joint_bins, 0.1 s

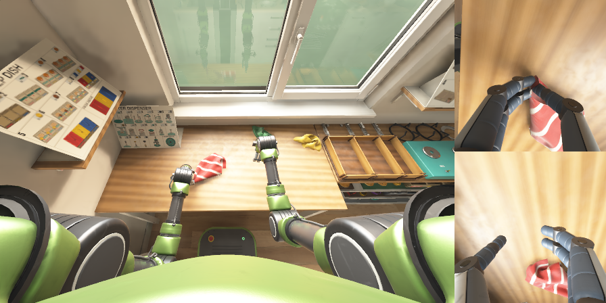R joints -5 7 95 -6 -63 -165, 573 -180 900, -1 7 -100, -99 14 2, 57, tips 0 -48 145, 12 26 147, -12 25 147. L joints -5 -15 108 -15 -57 -155, 430 216 843, -2 -1 -100, 96 28 -2, 0, tips 0 11 145, 12 -1 145, -12 0 146. Torso joints 717. Base. Head 0 58. Camera 102 0 1708, 53 0 -85, 0 -100 0

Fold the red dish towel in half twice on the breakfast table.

122 130 124 127 129 129 105 128 132 128 128 128 128 128 128 128 128 128 128 128 128 128 0 128 128 128 128 128 128 128 128 128 128 128 128 128 128 128
